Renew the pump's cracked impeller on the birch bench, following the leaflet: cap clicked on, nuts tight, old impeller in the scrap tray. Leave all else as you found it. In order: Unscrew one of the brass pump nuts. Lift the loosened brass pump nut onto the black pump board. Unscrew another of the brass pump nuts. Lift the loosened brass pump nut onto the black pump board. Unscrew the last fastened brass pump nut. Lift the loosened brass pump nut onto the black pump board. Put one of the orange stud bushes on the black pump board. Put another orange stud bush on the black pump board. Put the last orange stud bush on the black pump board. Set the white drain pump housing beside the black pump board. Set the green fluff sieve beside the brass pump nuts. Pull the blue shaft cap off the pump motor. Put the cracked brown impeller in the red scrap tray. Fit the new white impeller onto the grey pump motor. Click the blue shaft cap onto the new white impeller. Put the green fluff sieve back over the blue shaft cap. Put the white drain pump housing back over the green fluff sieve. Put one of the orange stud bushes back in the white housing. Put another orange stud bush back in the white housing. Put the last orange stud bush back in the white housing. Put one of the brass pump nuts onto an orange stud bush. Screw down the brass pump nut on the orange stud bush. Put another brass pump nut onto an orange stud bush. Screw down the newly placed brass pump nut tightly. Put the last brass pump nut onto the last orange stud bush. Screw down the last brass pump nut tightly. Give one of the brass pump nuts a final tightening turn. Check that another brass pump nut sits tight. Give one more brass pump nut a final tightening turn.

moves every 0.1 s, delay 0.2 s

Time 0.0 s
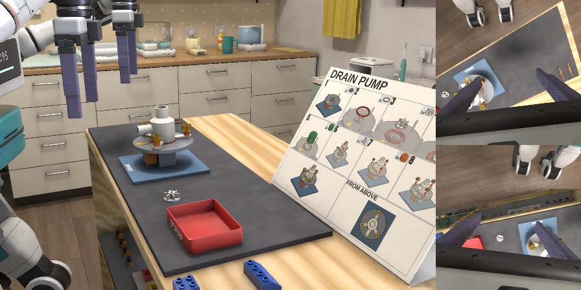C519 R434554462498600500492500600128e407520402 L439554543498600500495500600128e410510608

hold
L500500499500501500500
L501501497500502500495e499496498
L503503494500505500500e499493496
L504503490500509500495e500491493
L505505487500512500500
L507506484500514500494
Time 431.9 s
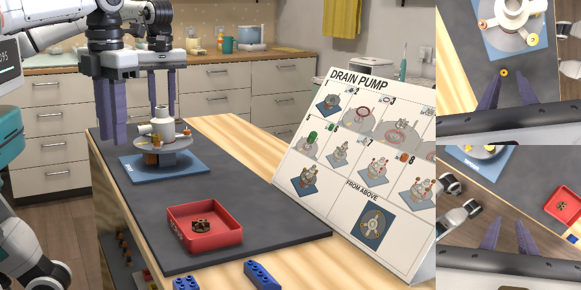C519 R450568455501600501576500435034e399511399 L466579539500600497406499466037e415512598

L502510504500483499500e499499503
L502511503500483499495
L502511502500483500500
L502512502500483500500
L502513502500482500500
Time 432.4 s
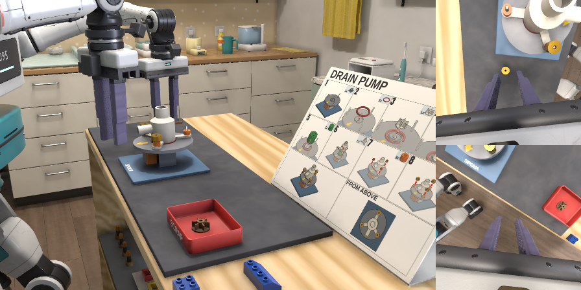C519 R450568455501600501576500435034e399510399 L468585542502600498423500437040e415513599

L501513503500482500500
L502515503500483500500
L502517502500484500500
L501518501500488500500
L500518500500493500500
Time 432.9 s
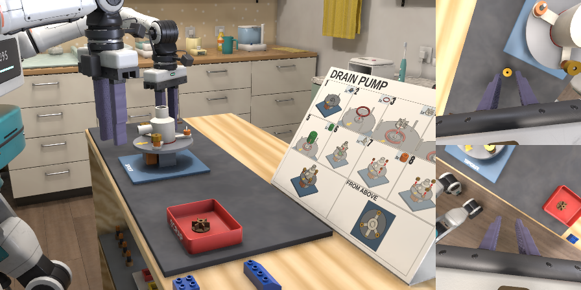C519 R450568455501600501576500435034e399510399 L469592545502600499448500414035e416515599

L500516501500496500500
L501513501500497499500
L500508501
L500504500
hold
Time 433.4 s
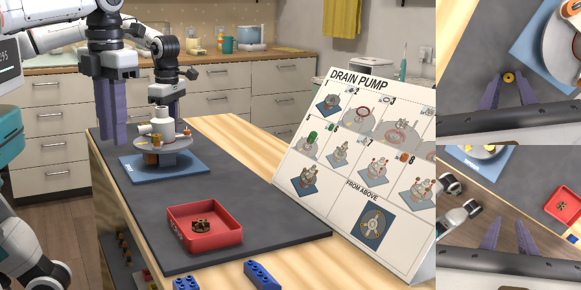C519 R450568455501600501576500435034e399510399 L469602546502600499462500408035e417519600

hold
hold
hold
L500500500500500500465
hold
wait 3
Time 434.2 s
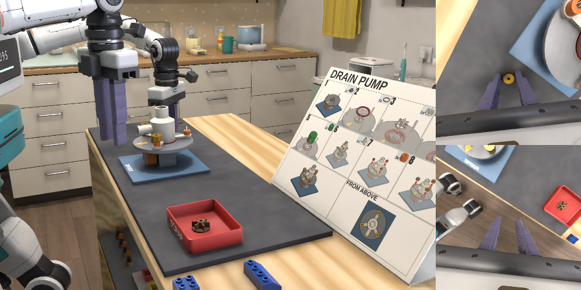C519 R450568455501600501576500435034e399510399 L469603546502600499462500408031e417520600

hold
L500499499
L501498499
L501496500500499500500
L500492500500498500500
L500489499500497500500
L500486499500493500500e498490498
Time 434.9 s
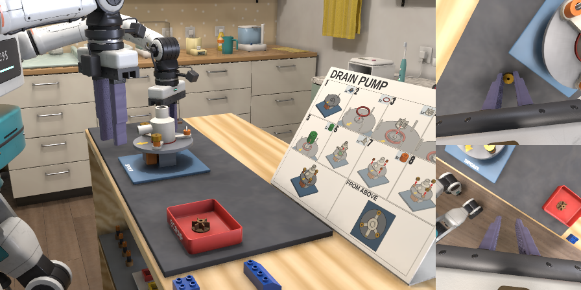C519 R450568455501600501576500435034e399510399 L469602546502600499462500407024e417519599

L501485498500488500500
L502486498500485500500
L501488498500483501500
L501488499500483500500
L502488499500483500500
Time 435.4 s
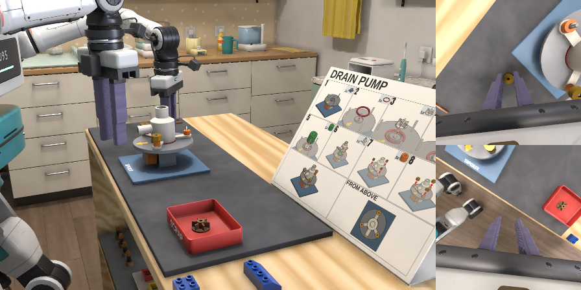C519 R450568455501600501576500435034e399510399 L470595545503600500479500402024e416515598

L502488499500482500500
L502488500500482500500
L502488500500483500500
L502488499500483500500
L502488498500483500500
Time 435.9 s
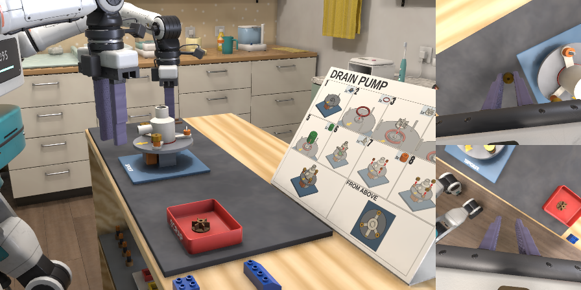C519 R450568455501600501576500435034e399510399 L470588546502600500513500401024e415511597

L502488497500482500500
L503489496500482500500
L503490496500483500500
L503490495500483500500
L503491495500483500500e498492490
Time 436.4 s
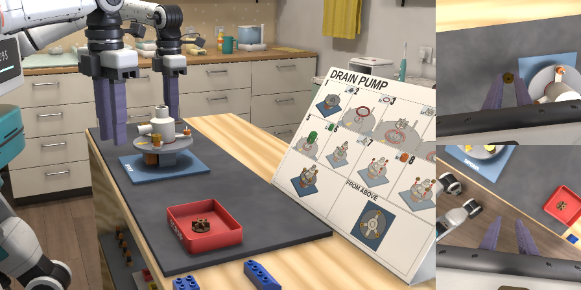C519 R450568455501600501576500435034e399510399 L471581545502600501546500411024e415508594

L503492494500483500500
L504493492500482500500
L504494491500482500500
L504495491500483500500
L504496490500483500500
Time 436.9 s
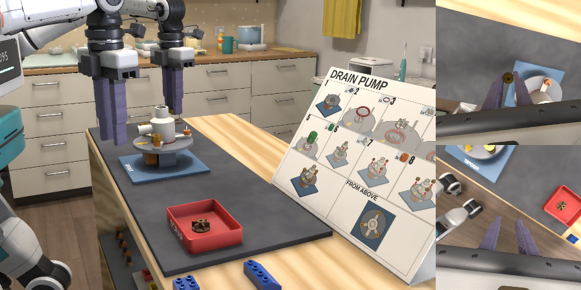C519 R450568455501600501576500435034e399511399 L472577542501600501573500432024e415505588

L505497489500483500500
L505497488500483499500
L505497488500482499500
L506496488500482500500
L506497488500483500500
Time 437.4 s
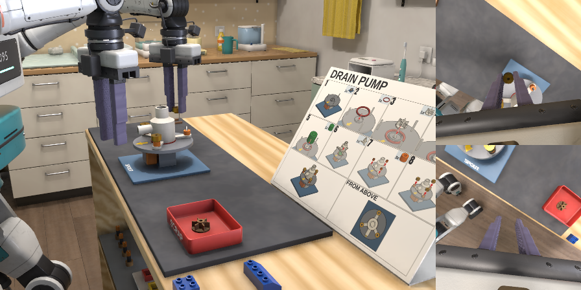C519 R450568455501600501576500435034e399511399 L473574536501600502591500460024e416504581

L506497488500483500500
L505496489500483500500
L505497489500482500500
L505497488500482500500
L504498488500483500500
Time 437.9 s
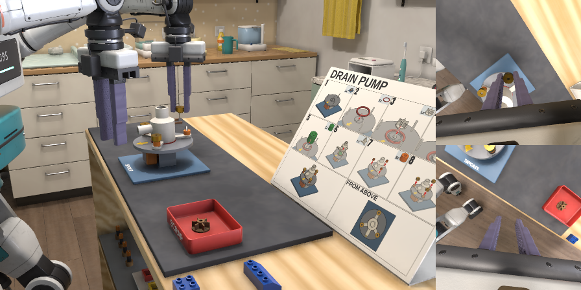C519 R450568455501600501576500435034e399511399 L476572529500600502600500493024e417506572

L504499489500483499500
L504500490500483499500
L504501490500483500500
L504502490500482500500
L504503490500482500500
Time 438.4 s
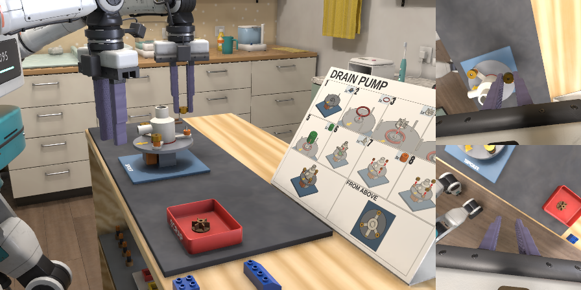C519 R450568455501600501576500435034e399511399 L477572522500600502596499527024e417508563

L504505491500484500500
L504506492500486500500
L502508495500490500500
L501510497500494500500
L500508500500496500500
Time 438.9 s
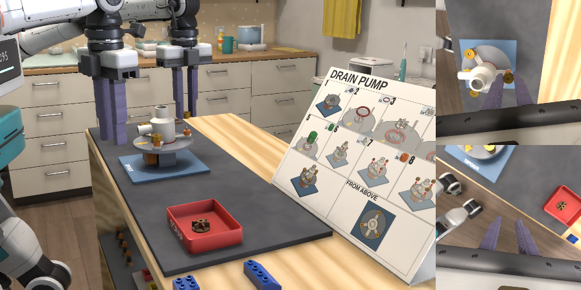C519 R450568455501600501576500435034e399511399 L479574516499600502583500556024e417514553

L500505500
L500501500
hold
hold
hold
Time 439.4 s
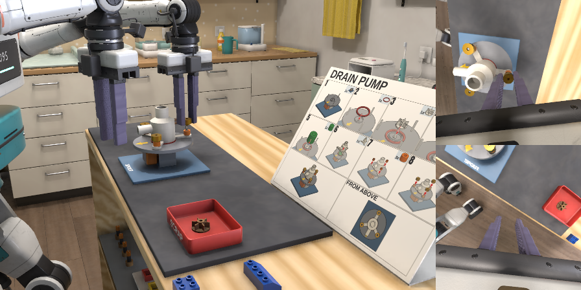C519 R450568455501600501576500435034e399511399 L479577516498600502579500561024e417515553

L499500500
L499501500
hold
L500502500
L500503500
L500503500
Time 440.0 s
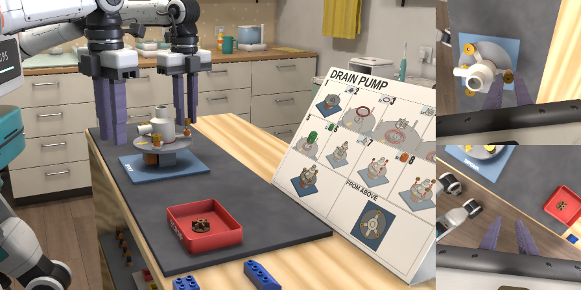C519 R450568455501600501576500435034e399511399 L479577516499600502579500561024e417515554

L500502500
L500502500
hold
hold
hold
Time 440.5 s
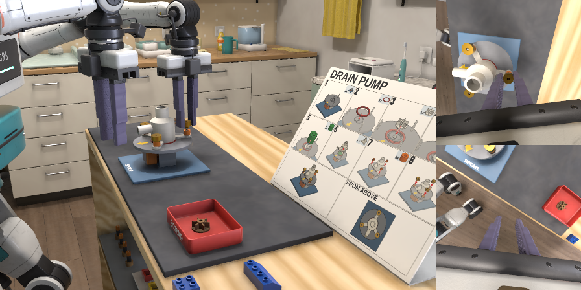C519 R450568455501600501576500435034e399511399 L479579516498600502579500561024e418515554

hold
L500501500
hold
L500502500
L500502500
L500502500
hold
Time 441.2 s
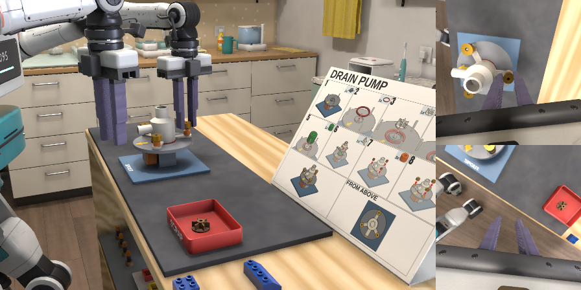C519 R450568455501600501576500435034e399511399 L479580516498600502579500561024e418515554

L499501499
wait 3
L499501499500503500500
L499501499500507500500
L499501500500513500500
L500501500500520500500
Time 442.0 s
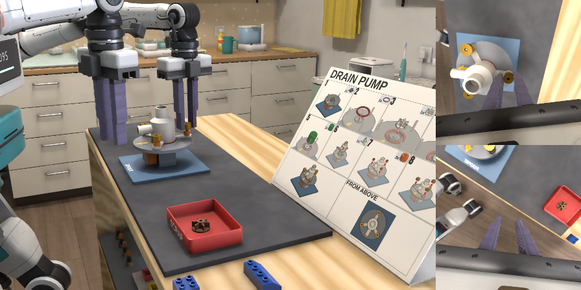C519 R450568455501600501576500435034e399511399 L479580516499600502580500560024e418515555

L500502499500528500500
L500502499500535500500
L500502499500540500500
L500502500500543500500
L500502500500544500500
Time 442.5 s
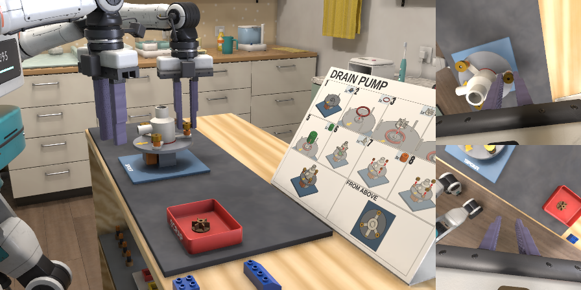C519 R450568455501600501576500435034e399511399 L479580517500600502598500520024e418516555

L500502500500545500500
L500501499500545500500
L500501499500544500500
L500501500500544500500
L500501500500544500500
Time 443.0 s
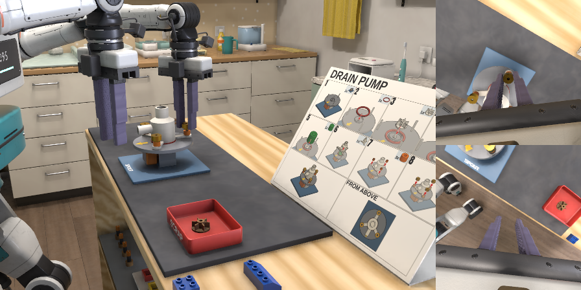C519 R450568455501600501576500435034e399511399 L481580517502600502581500441024e419517555

L500501500500544500500
L500501499500544500500
L500501500500544500500
L500501500500544500500
L500501500500544500500
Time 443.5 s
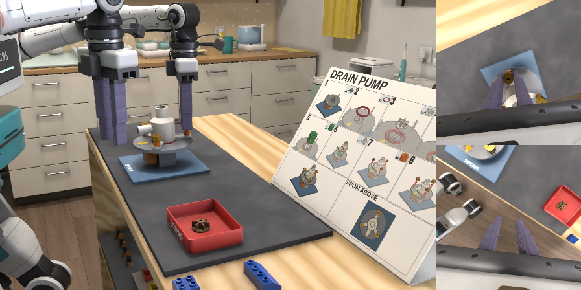C519 R450568455501600501576500435034e399511399 L483580516503600500509500400024e419518556

L500501500500544500500
L500501500500544500500
L500501500500544500500e499498499
L500501500500544500500
L500501500500544500500
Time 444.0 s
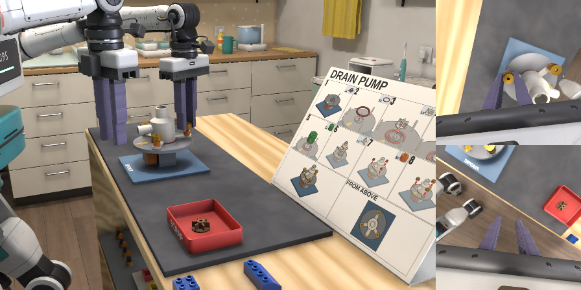C519 R450568455501600501576500435034e399511399 L484580514502600498431500427024e419519557

L500501500500544500500
L500501500500544500500
L500501500500543500500
L500501500500543500500
L500501500500544500500
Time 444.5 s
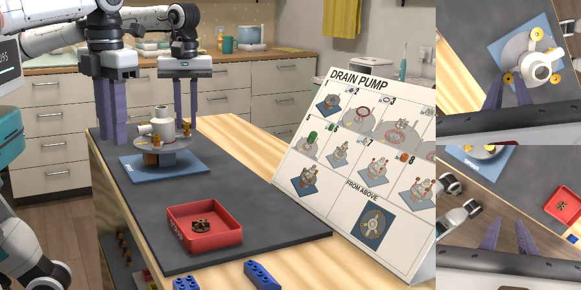C519 R450568455501600501576500435034e399511399 L483580512500600497400500504024e419519556

L500501500500544500500
L500501500500544500500
L500501500500544500500
L500501500500544500500
L500501500500543500500
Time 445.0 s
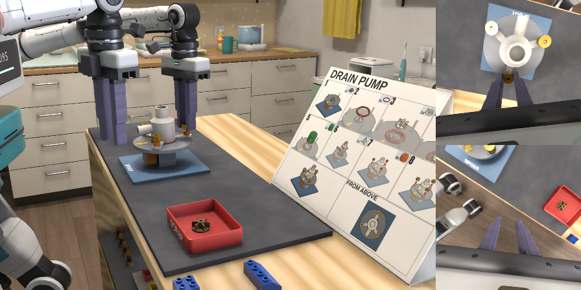C519 R450568455501600501576500435034e399511399 L480580512498600499436500577024e419520557

L500501499500541500500
L500501499500537500500
L500501499500530500500
L500501499500524500500
L500501499500516500500
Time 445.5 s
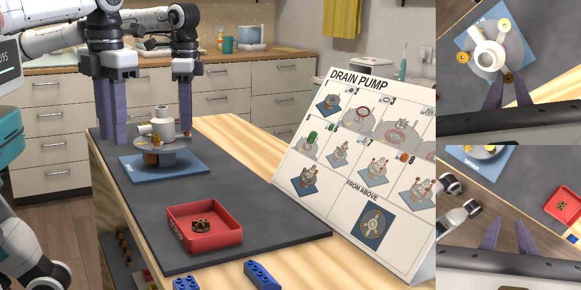C519 R450568455501600501576500435034e399511399 L479580513498600501511500599024e420520557

L500501499500509500500
L500501499500504500500
hold
L500501499500500500500
hold
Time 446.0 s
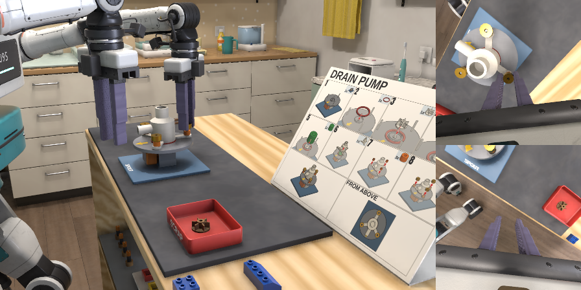C519 R450568455501600501576500435034e399511399 L479580514498600501537500593024e420521556

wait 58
L500500499
L501500499500500500514
L501500499500500500508
hold
hold
hold
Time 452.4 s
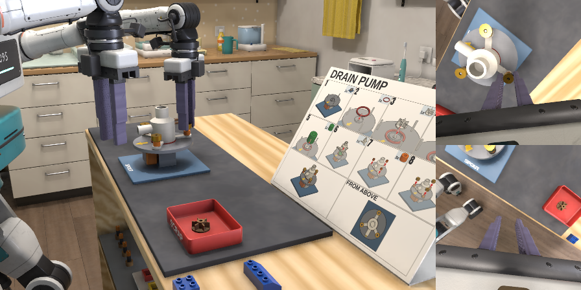C519 R450568455501600501576500435034e399511399 L479580514498600501538500592024e420521556

hold
L500500501500499500500
L500500501500495500500
L500500500500490500500
L500500500500482500500
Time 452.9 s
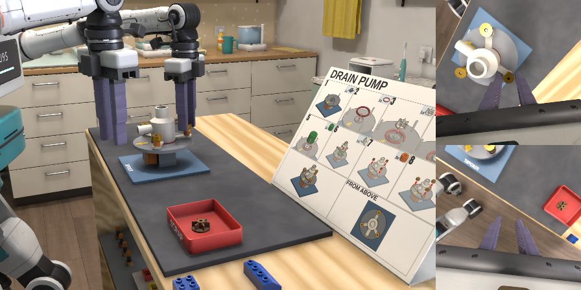C519 R450568455501600501576500435034e399511399 L479580514498600501537500593032e420521556

L499499500500474500500
L500499501500465500500
L500500501500457500500
L500501500500454500500
L500500500500453500500
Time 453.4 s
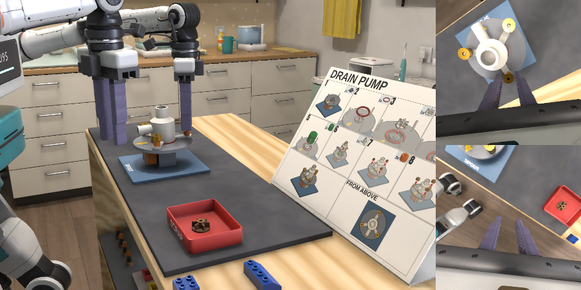C519 R450568455501600501576500435034e399511399 L479580513497600500488500599032e420521556

L500500499500452500500e499495501
L500500499500452500500
L500500500500452500500
L500501500500452500500
L500500500500452499500
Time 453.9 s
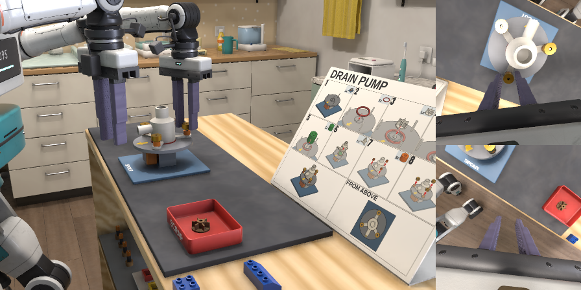C519 R450568455501600501576500435034e399510399 L481580512498600498414499551032e419519556

L500499500500452499500
L500499501500452500500
L500500500500451500500
L500501500500452500500
L500500500500452500500
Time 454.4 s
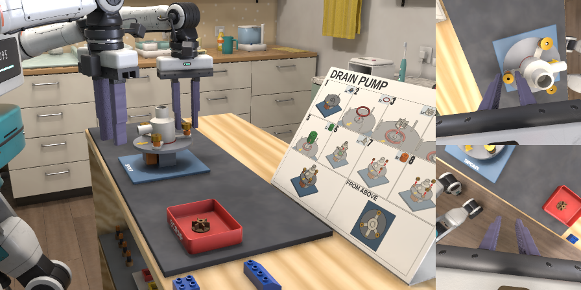C519 R450568455501600501576500435034e399510399 L484580513501600498408500461032e419518556

L500500500500452500500
L500500500500452500500
L500500500500452499500
L501499500500452499500
L500499500500452500500
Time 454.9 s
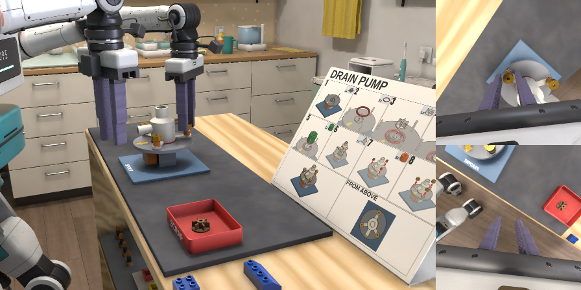C519 R450568455501600501576500435034e399510399 L484580515502600499476500403032e419518556

L500500500500452500500e497498496
L500501500500452500500
L500500499500452500500
L500499500500452500500
L500500500500452500500
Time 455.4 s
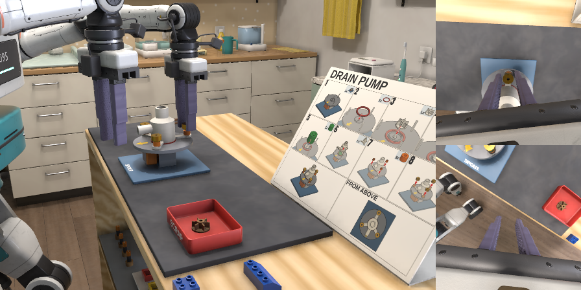C519 R450568455501600501576500435034e399511399 L482580517502600502563500423032e418517555

L500500500500452500500
L500501500500452500500
L500500500500453500500
L499500500500455500500
L499500500500461500500
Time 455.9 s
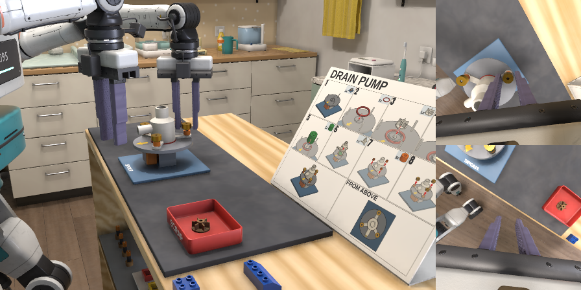C519 R450568455501600501576500435034e399511399 L480580517500600503600500504032e418517555

L500500501500469500500
L500500500500479500500
L500500500500488500500
L500500500500495500500
hold
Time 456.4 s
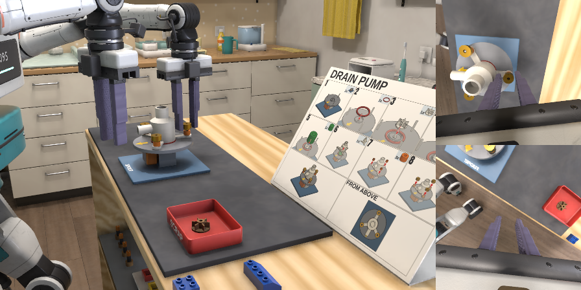C519 R450568455501600501576500435034e399511399 L479580515499600502580500559032e418516555

hold
L500500500500500500469
hold
hold
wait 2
L500500500500504500500
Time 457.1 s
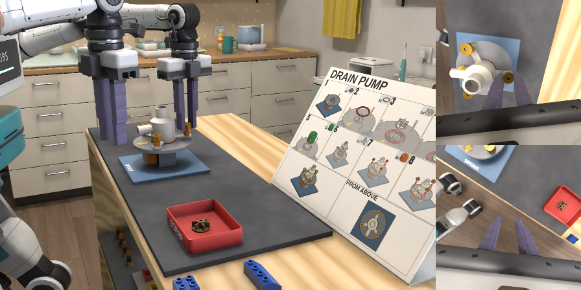C519 R450568455501600501576500435034e399511399 L479580516499600502579499562023e418516555

L500500500500510500500
L500500500500518500500
L500500500500526500500
L500500500500535500500
L500500500500542500500
